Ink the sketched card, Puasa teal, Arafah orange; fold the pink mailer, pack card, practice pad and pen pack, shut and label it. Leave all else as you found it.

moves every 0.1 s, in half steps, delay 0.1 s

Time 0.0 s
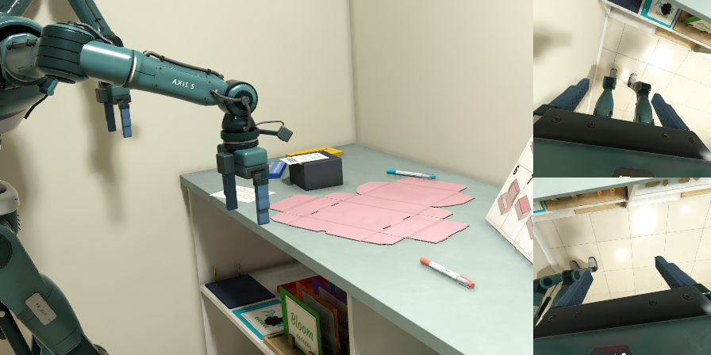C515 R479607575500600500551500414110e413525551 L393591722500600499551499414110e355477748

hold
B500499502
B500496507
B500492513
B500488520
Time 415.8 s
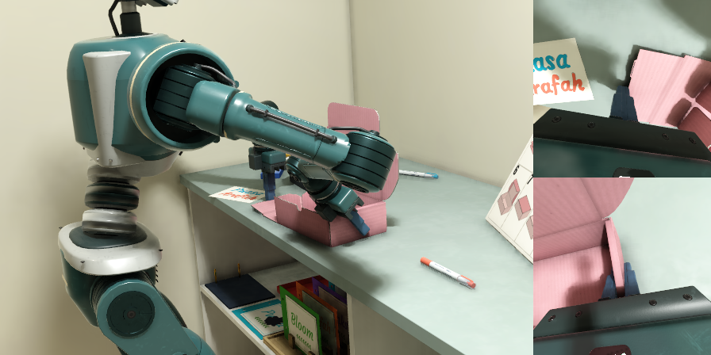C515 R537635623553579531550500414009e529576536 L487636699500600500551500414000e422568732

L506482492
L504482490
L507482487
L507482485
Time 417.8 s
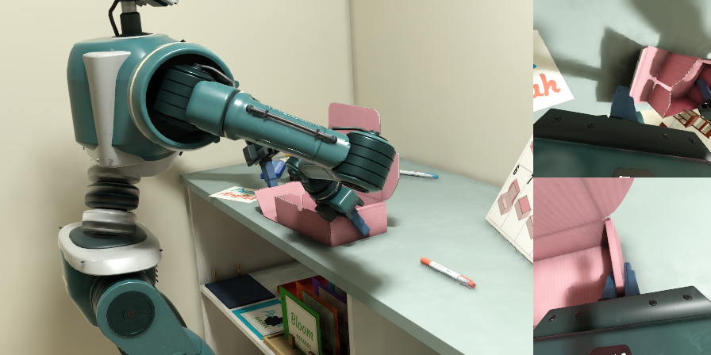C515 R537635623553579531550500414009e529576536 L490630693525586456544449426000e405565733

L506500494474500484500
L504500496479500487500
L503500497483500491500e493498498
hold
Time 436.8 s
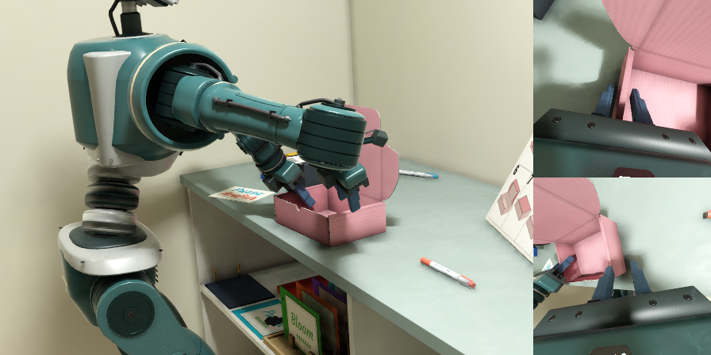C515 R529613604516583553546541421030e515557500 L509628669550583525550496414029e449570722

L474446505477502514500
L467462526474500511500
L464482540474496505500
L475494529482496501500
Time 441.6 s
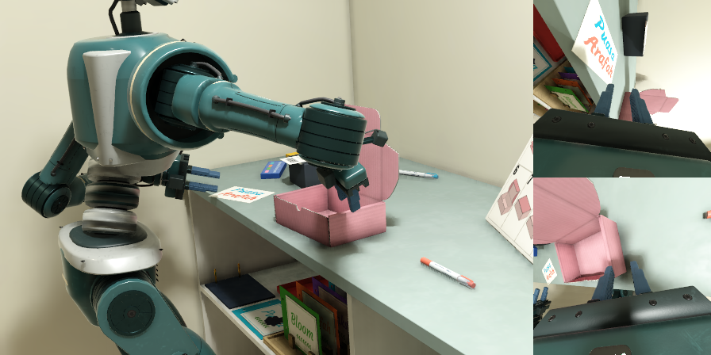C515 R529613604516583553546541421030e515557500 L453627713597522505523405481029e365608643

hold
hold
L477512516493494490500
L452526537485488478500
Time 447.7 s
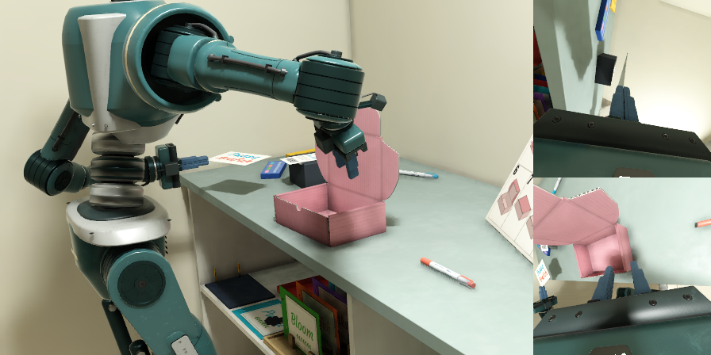C515 R529596604516583553546541421030e515540500 L447614728594499535499400500000e369593641

hold
hold
hold
hold
Le490494507
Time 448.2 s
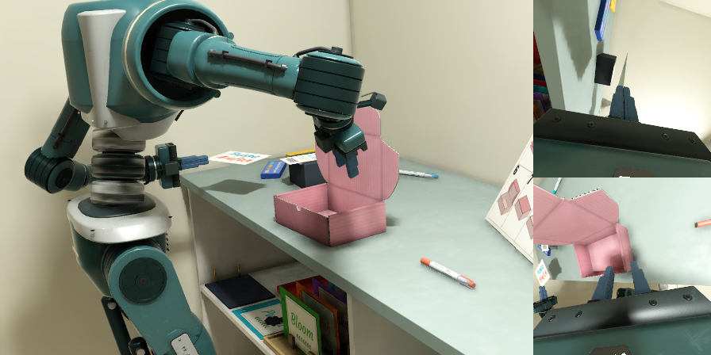C515 R529596604516583553546541421030e515540500 L447614728594499535499400500000e369593640

Le480488514
Le474486516
L503498492497504503500
L512496480494506506500
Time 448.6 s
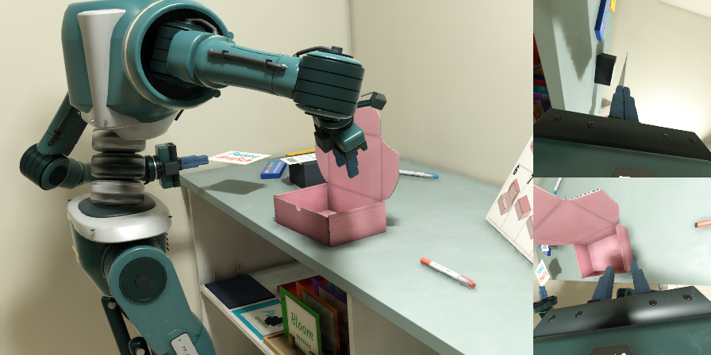C515 R529596604516583553546541421030e515540500 L447614728594499534499400501000e364590643

L521492464491510511500
L528488451488514517500
L535486444484516518500
L540484443484516518500
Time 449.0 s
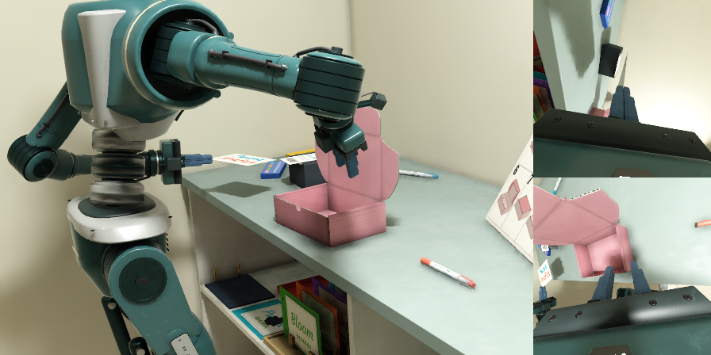C515 R529596604516583553546541421030e515540500 L452612719596511526510401508000e355583647

L547486442485516517500
L555488439485516517500
L552492445488514514500e469444624
L543494459493510510500
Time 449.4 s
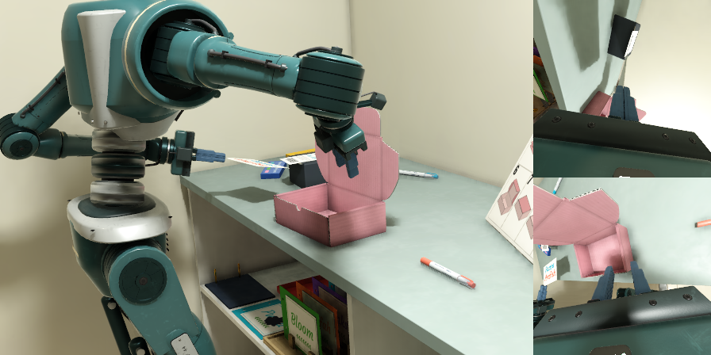C515 R529596604516583553546541421030e515540500 L463609706596526512524404517000e346571668

L540494467494508508500
L542494466493508507500e536432668
L546494459493508507500e567438663
L549496453493508510500e591452642
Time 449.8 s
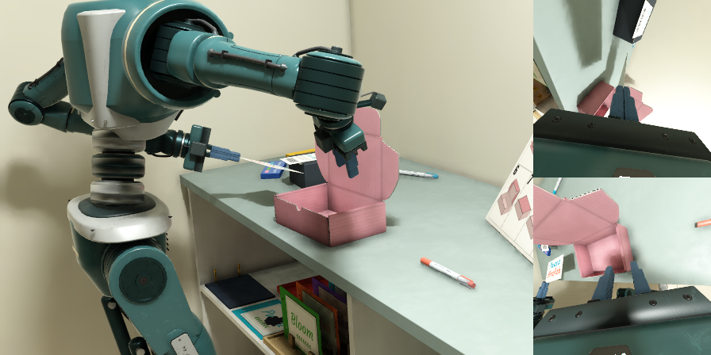C515 R529596604516583553546541421030e515540500 L472608697595532505530407521000e354558702

L548498452494506508500e594476604
L546498450496504507500e575510558
L547500445496504507500e557544523
L545500435497504506500e551562504
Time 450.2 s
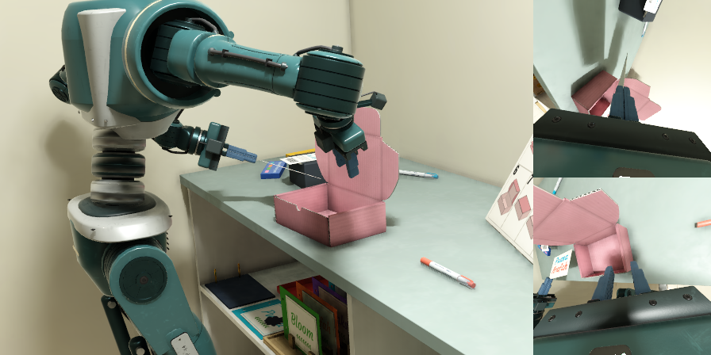C515 R529596604516583553546541421030e515540500 L483608687593538500537410523000e371560717

L546500432497504503500
L546498432
L546500432499502501500
L544500430
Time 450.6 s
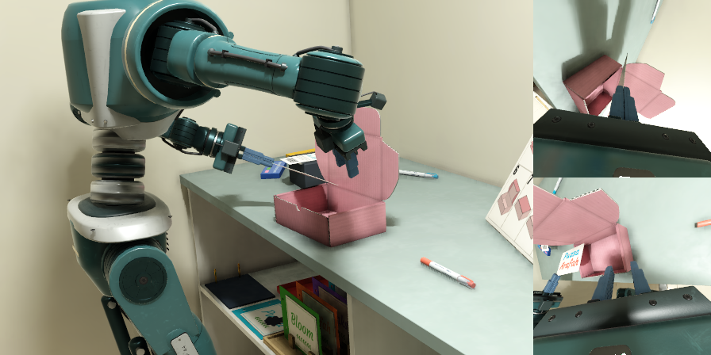C515 R529596604516583553546541421030e515539500 L493608672592540498539411524000e382576712

L544502430498500504500
L546504432
L542512443497500503500
L532528464496502507500
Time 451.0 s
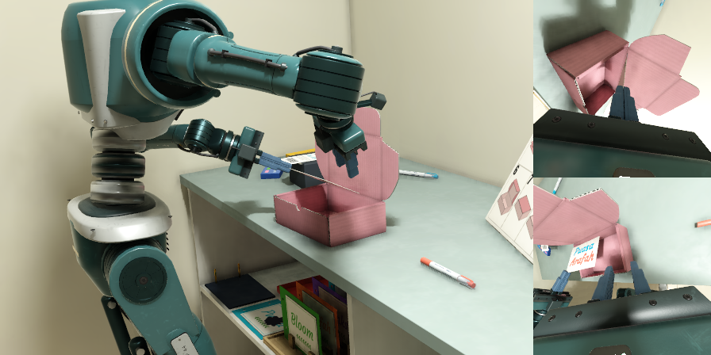C515 R529596604516583553546541421030e515539500 L503609657591542497541412525000e395591702

L522534482494502508500
L511528495496500507500
L506518497496500504500
hold
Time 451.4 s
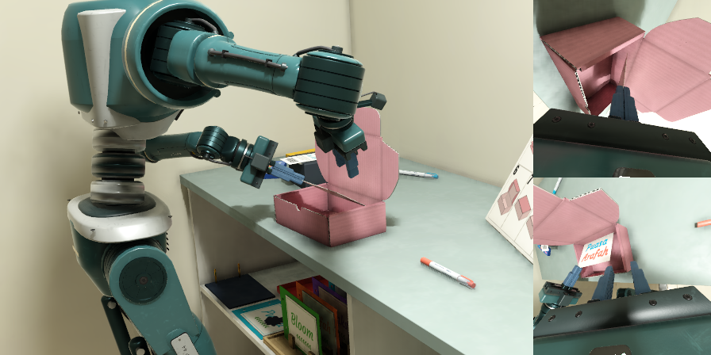C515 R529596604516583553546541421030e515539500 L507615653589546496545415527000e399593700

hold
hold
L501506501
L501514501500500503500
L501524501498500504500
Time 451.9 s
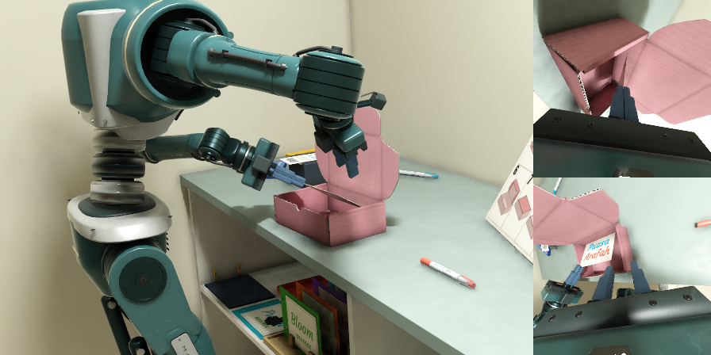C515 R529596604516583553546541421030e515539500 L507617653588547495546416528000e399594700

L501530501
L501528501499500501500
L501522501
L501516501499500501500
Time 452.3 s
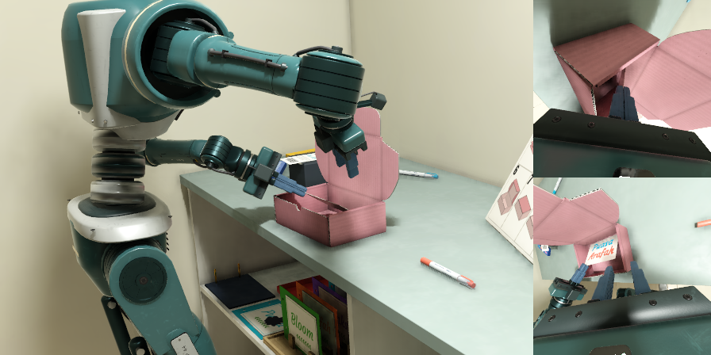C515 R529596604516583553546541421030e515539500 L508622653587548495548417529000e399594699

L501510501
hold
hold
hold
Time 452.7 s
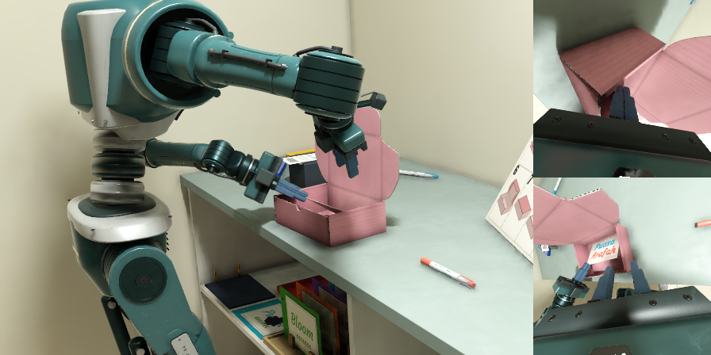C515 R529596604516583553546541421030e515539500 L508624654587549494548417529000e399594699

L500500500500500500514
L500500500500500500510
hold
hold
L497498500
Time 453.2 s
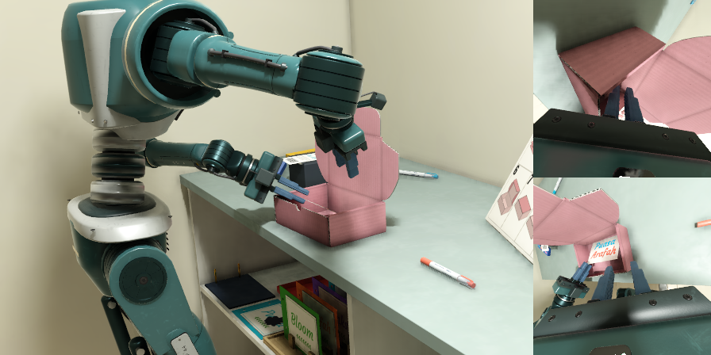C515 R529596604516583553546541421030e515539500 L508624654587549494548417529010e399594699

L493496501
L486490502
L480484500
L476478501
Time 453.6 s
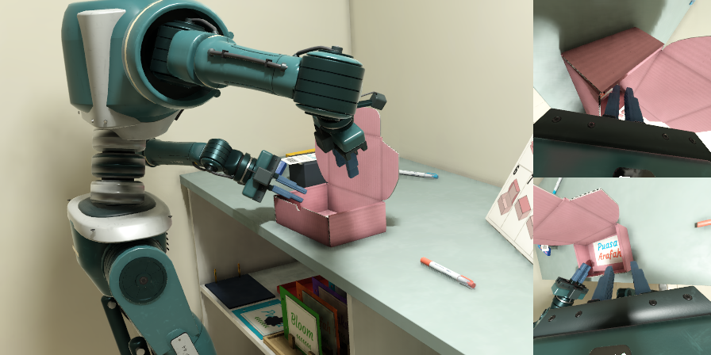C515 R529596604516583553546541421030e515539500 L506623654587549494548417529010e397593700

L474474502
L480478502
hold
L499498499
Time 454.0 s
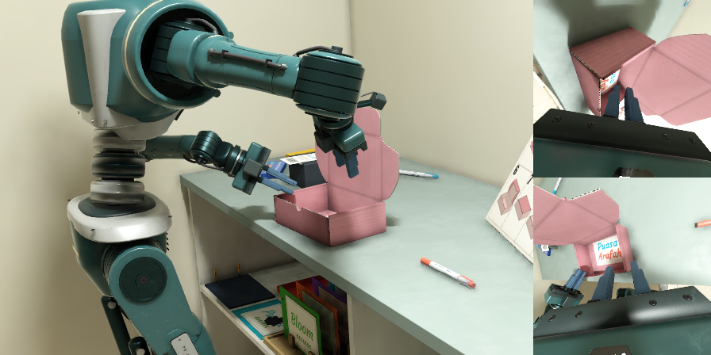C515 R529596604516583553546541421030e515539500 L501618654587549494548417529010e394591702

Le497504494
hold
hold
L501498501
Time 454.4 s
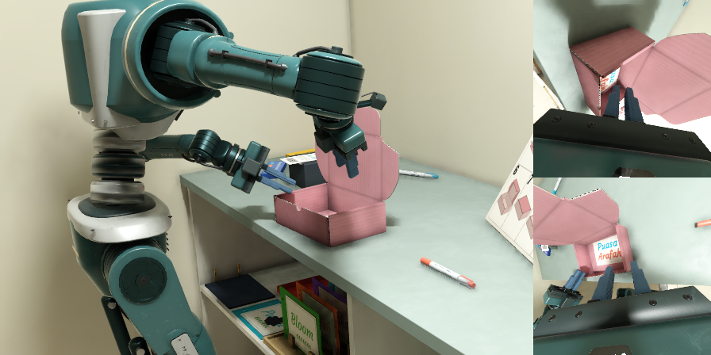C515 R529596604516583553546541421030e515540500 L501618654587549494548417529010e393591702

L506492503500500497500
L513480507502500490500
L521466510502500482500
L526454516502502476500
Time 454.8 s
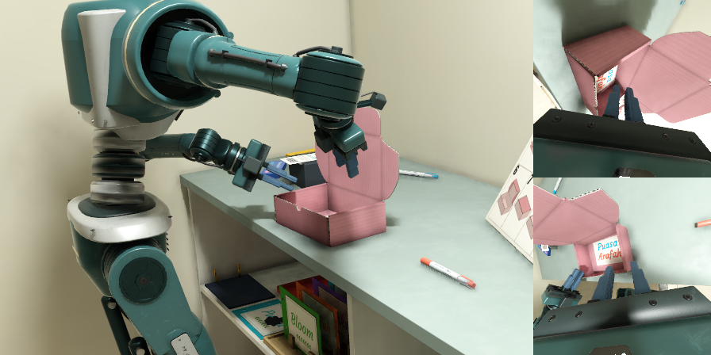C515 R529596604516583553546541421030e515540500 L503615655590544495544415529010e394591702

L531440518502504470500
L531426518507506463500
L528418515508508459500
L524412513511512456500
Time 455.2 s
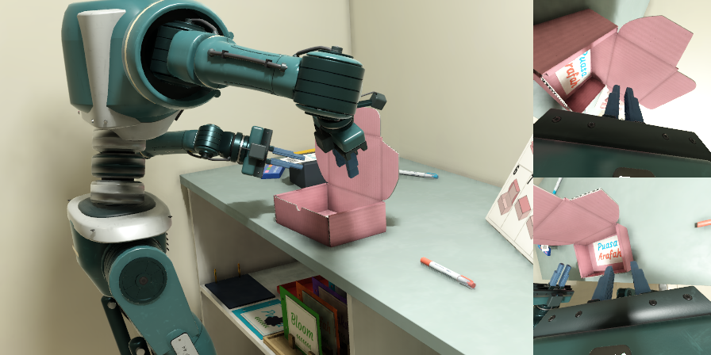C515 R529596604516583553546541421030e515540500 L510600659597521492523406524010e393590702

L517408509517516457500
L507410502522520457500
L497420494528526460500
L488436490533528465500
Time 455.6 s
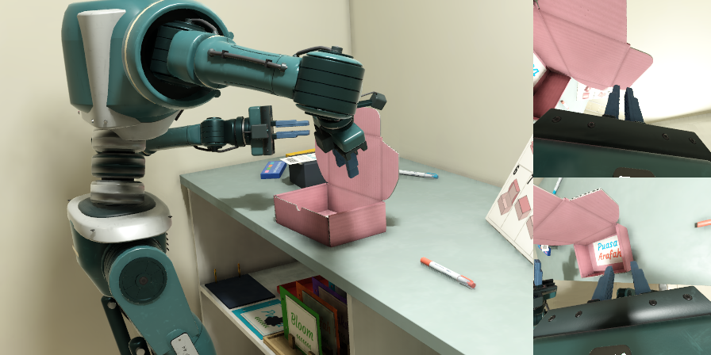C515 R529596604516583553546541421030e515540500 L513581660597491479493401510010e390590702

L482458487539530474500
L479482487547530483500e490496501
L478506494551530493500e490500496
L476536504555526506500e489500494
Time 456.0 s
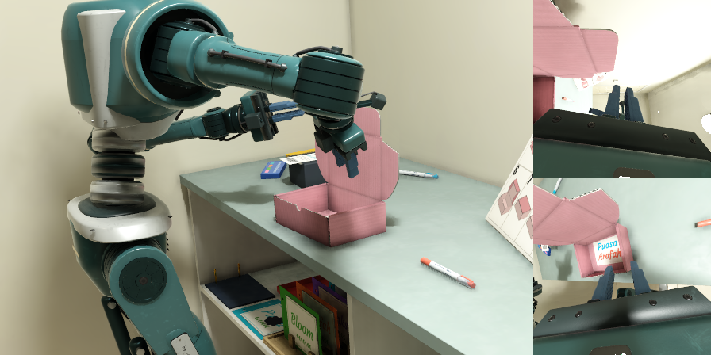C515 R529596604516583553546541421030e515540500 L509573658588487454476405481010e388589702

L475558521558520514500e489496497
L476576542559512524500e489494500
L474586566559504535500e490494501
L470588590556496541500e490494501
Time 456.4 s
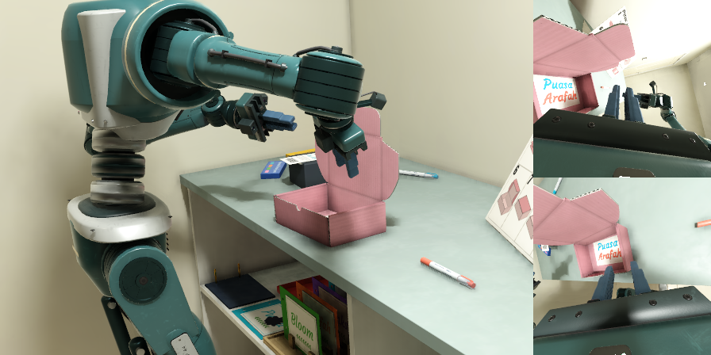C515 R529596604516583553546541421030e515540500 L504584663581516443481416449010e386589701

L461586609553488544500e490494501
L452578623550480546500e490496501
L445562630546472548500e492496500
L437548631541468546500e493494501
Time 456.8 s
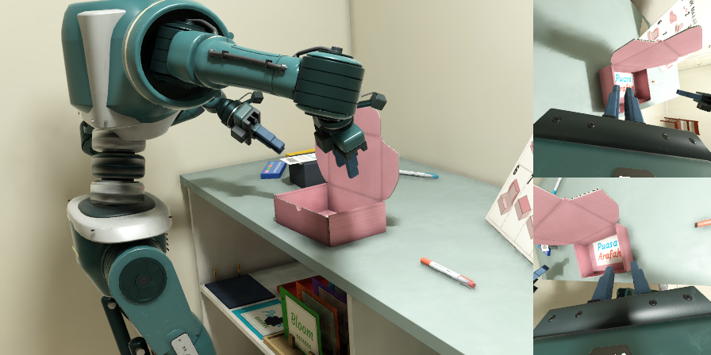C515 R529596604516583553546541421030e515540500 L494604690570565470516445418010e382587701

L432534626534464542500e493496501
L428522618530464538500e493496501
L428510602526466533500e494496500
L433502586522466529500e496496501
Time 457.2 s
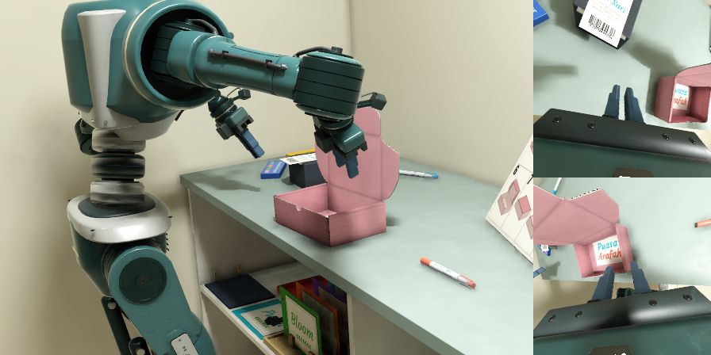C515 R529596604516583553546541421030e515539500 L478611717549587505550477417010e380586701

L442498569519470523500e496498501
L452494551514476517500e499498501
L464494534510482513500e499498501
L478496521507490507500
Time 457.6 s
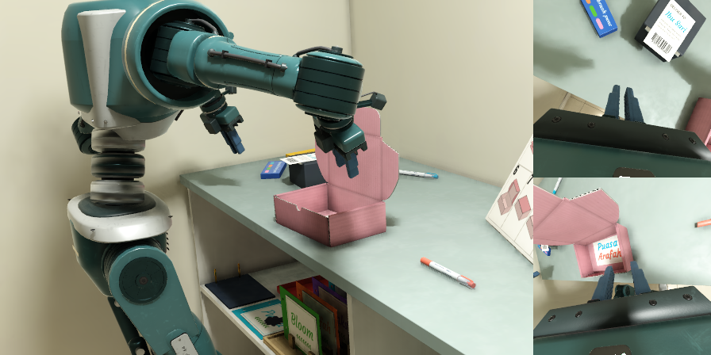C515 R529596604516583553546541421030e515540500 L466610731532591525569496428010e379586701

L491498508503496503500
hold
hold
hold
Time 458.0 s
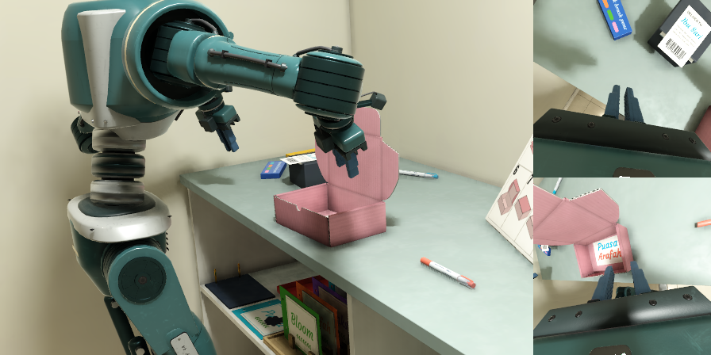C515 R529596604516583553546541421030e515540500 L464610733529592528572499430010e379585701

B500502498
B499506493
B498511487
L499502501 B497516481
B496522475
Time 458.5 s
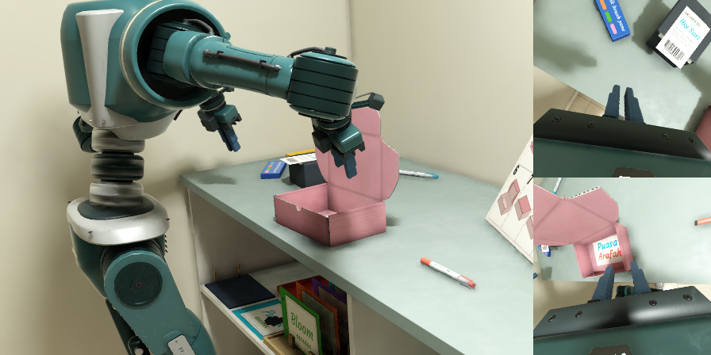C515 R527596604518583553544541420030e508540501 L466610735530592527570499428010e380585707

B495526470
B495529466
B494532462
B494534459
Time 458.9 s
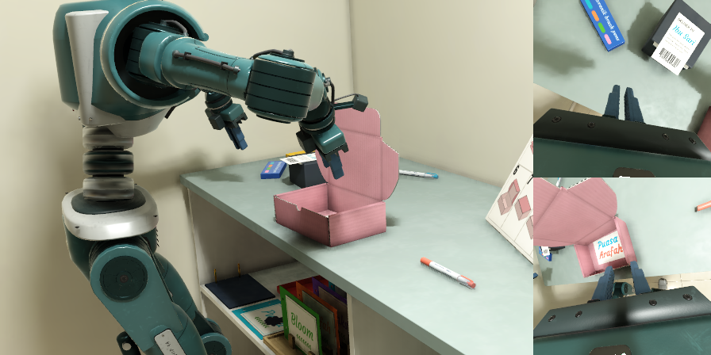C515 R520596604523583551536541416030e490540503 L472610740532592524562499422010e384585721

B494535459
B494536458
B494536458
B494535459
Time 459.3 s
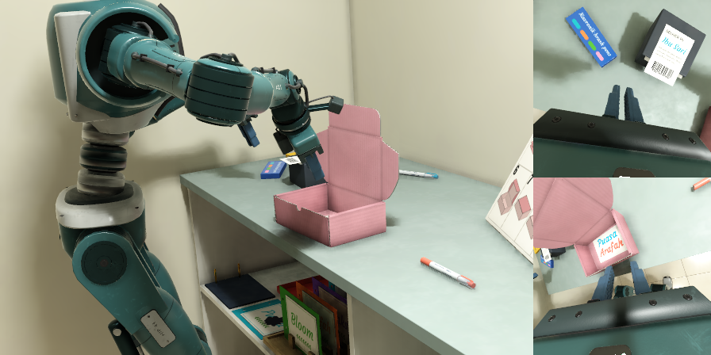C515 R511596605529583547525541412030e469540509 L481610746535592520552499414010e392585739

B495533462
B495530465
B495526469
B496522474
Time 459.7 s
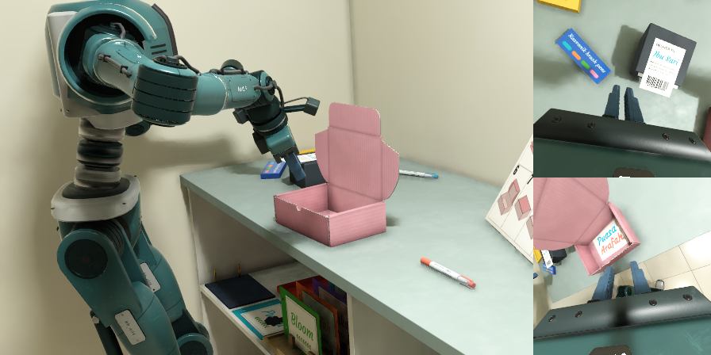C515 R503596607534583543515541410030e451540516 L489610751537592516542499409010e399585753

B497517479
B498512485
B499507491
hold
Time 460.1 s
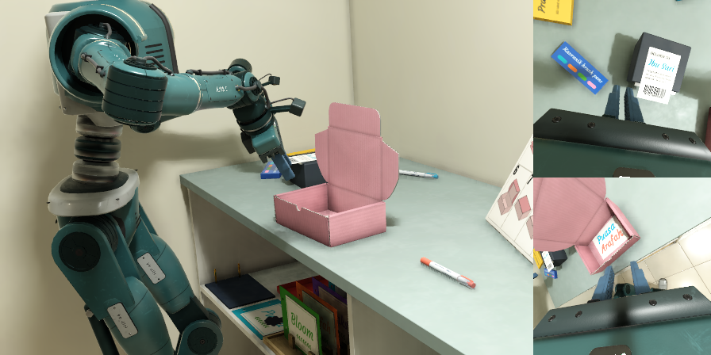C515 R500596608537583541510541409030e443540520 L494610753538592513536499407010e404585759

hold
L505504517500498500540
L512512541500498500540
L518520566500496500540
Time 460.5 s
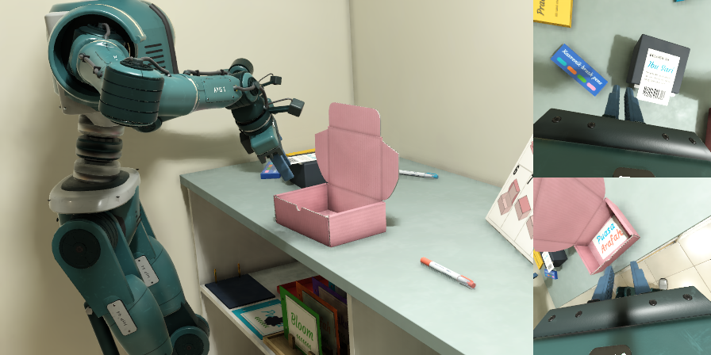C515 R499596608537583541509541409030e443540520 L495610755538592514537499407015e404585759

L522526581500494500540
L525526587500494500540
L526526588500496500540
L528522590501496499540
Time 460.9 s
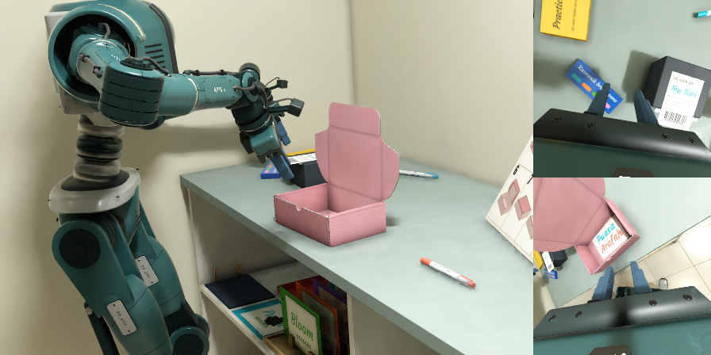C515 R499596608537583541509541409030e443540520 L500616773537592515540498408051e407583762

L525520581501494499540
L514512550500496500540
L504504516501498501536
hold
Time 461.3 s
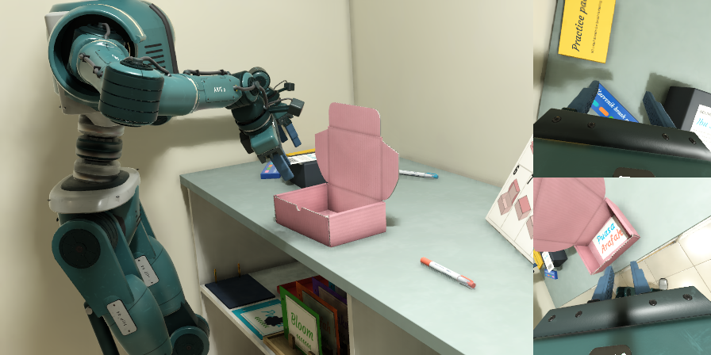C515 R500596608537583541509541409030e443540520 L504620787536592516543499410087e411581764

L500500497501500499500
hold
L500500500
L503500506
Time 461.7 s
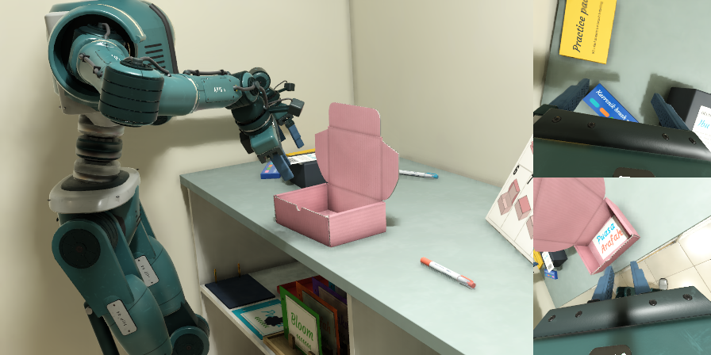C515 R499596608537583541509541409030e443540520 L504620787537592517543499410109e410582763

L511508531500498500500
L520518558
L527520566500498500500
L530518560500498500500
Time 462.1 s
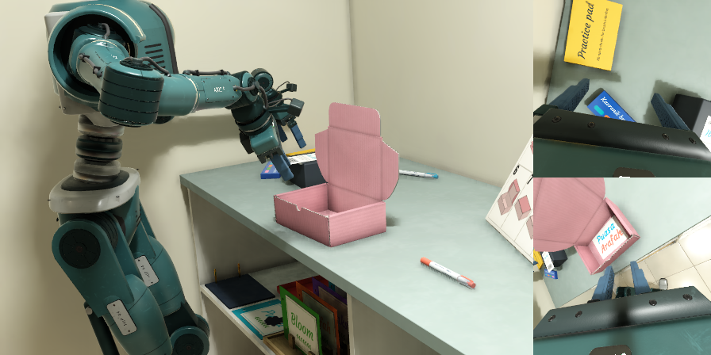C515 R499596608537583541509541409030e443540520 L507622795536592517544499410109e416580765

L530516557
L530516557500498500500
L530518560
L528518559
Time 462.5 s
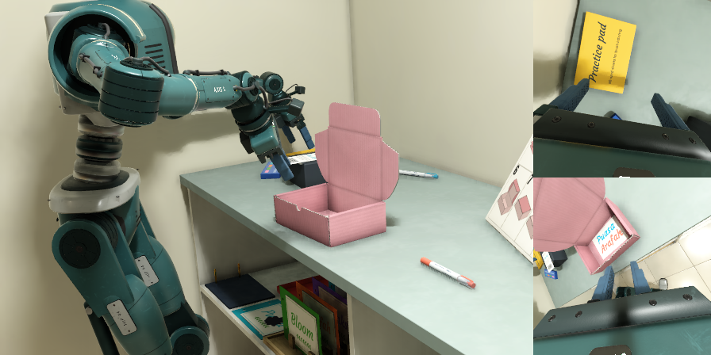C515 R499596608537583541509541409030e443540520 L514626808536592517545499411109e427577766

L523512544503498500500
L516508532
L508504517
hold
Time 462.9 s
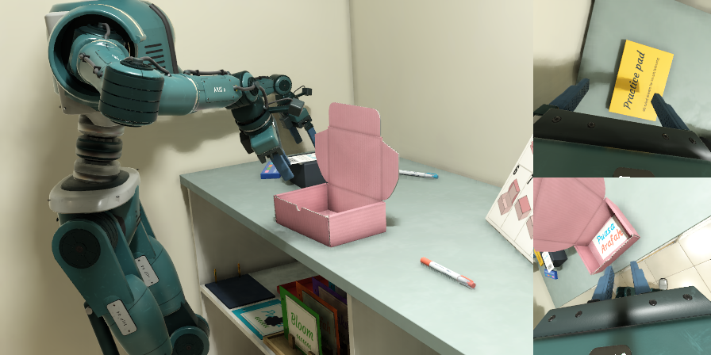C515 R499596608537583541509541409030e443540520 L518629817536592518546499411109e434575766

hold
hold
L513508485500502500500
L528514471500504500500
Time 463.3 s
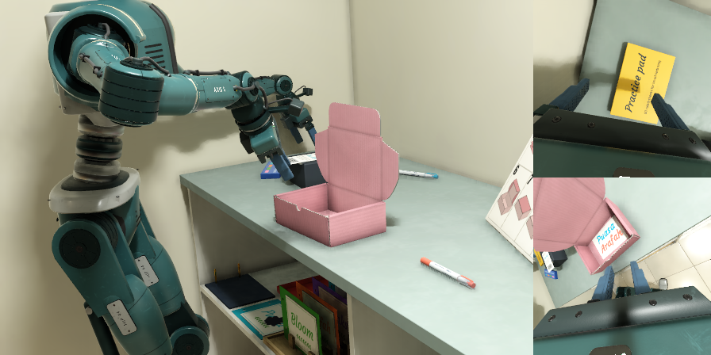C515 R499596608537583541509541409030e443540520 L518629817536592518546500411109e435575766

L535516467500504500500
L532514470500504500500
L523516478
L510516488
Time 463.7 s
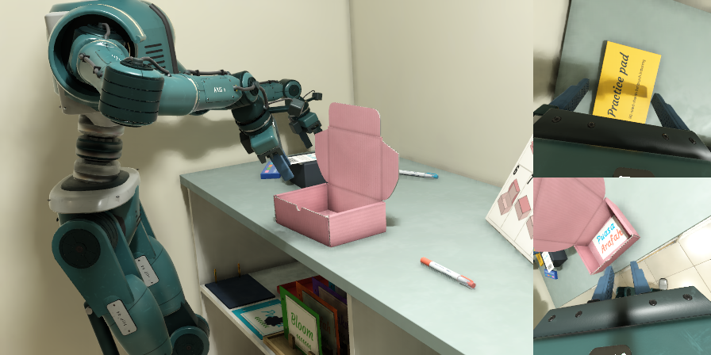C515 R499596608537583541509541409030e443540520 L526633810536592517543500410109e441577762

L503510494
hold
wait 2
L500506500
L499510501
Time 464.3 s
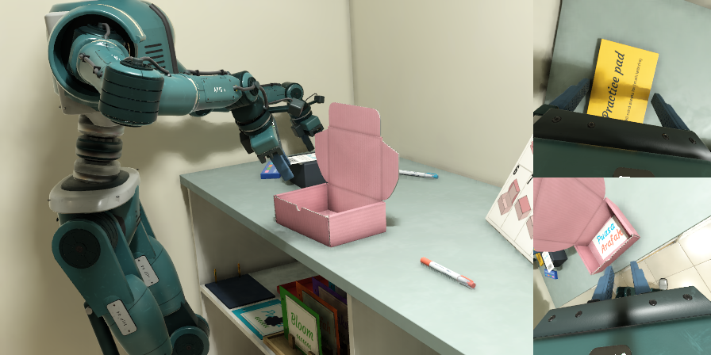C515 R499596608537583541509541409030e443540520 L526634809536592517543500410109e441577761

L500514500
L500514500
L500512500
L500508500
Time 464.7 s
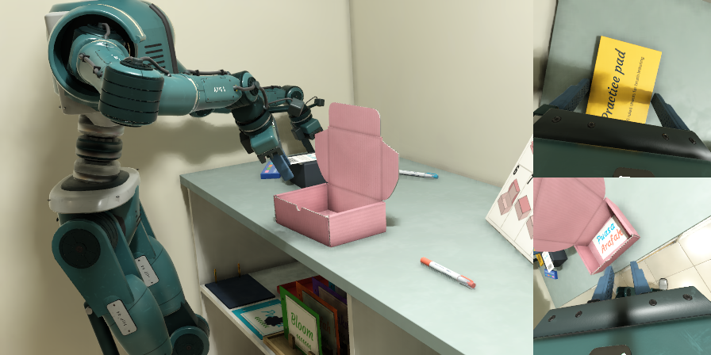C515 R499596608537583541509541409030e443540520 L526637809536592517543500410109e442578761

hold
hold
hold
L500500500500500500492
hold
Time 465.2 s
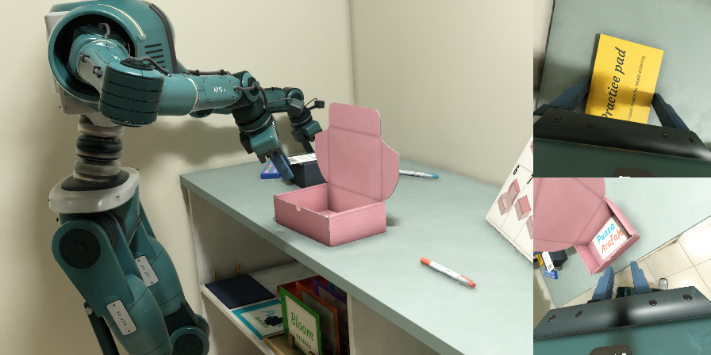C515 R499596608537583541509541409030e443540520 L526638809536592517543500410108e442578760

hold
L500500500500500500492
hold
L500500500500500500492
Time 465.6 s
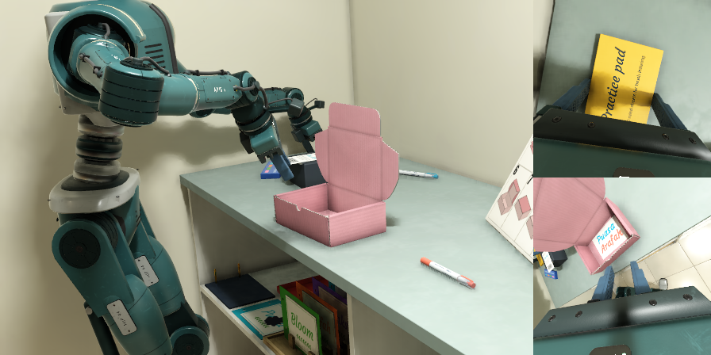C515 R499596608537583541509541409030e443540520 L526638809536592517543500410104e442578760

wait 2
L500488500
L499476499
L492466497
L485464493
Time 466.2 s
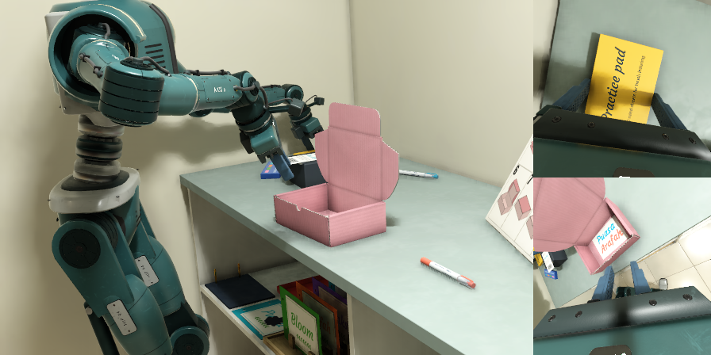C515 R500596608537583541509541409030e443540520 L525634809536592517543500410104e440578762

L480462491
L482464492
L489476494
hold
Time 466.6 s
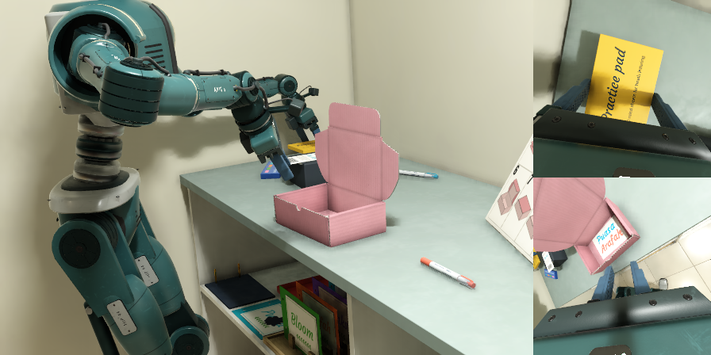C515 R499596608537583541509541409030e443540520 L522627807536592517543500410104e434577764

hold
L500500500
L497498497500502500500
L489484486500506500500
L478468471500512500500
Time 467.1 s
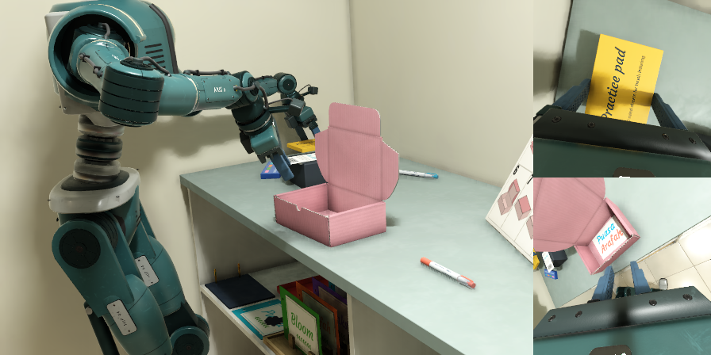C515 R500596608537583541509541409030e443540520 L521626807536592516542499409104e432577765

L464452454500520500500
L456446440500526500500
L457454425500528500500
L461466413500530500500
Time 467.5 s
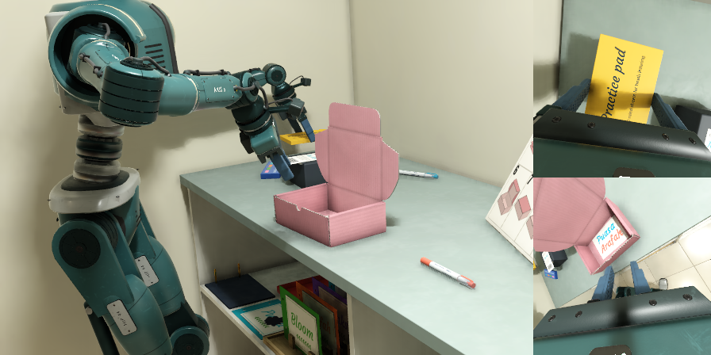C515 R499596608537583541509541409030e443540520 L513616795539591511527500404104e418576768

L470484404499530501500
L476496399499528501500
L478500399497528500500
L476500399499530499500
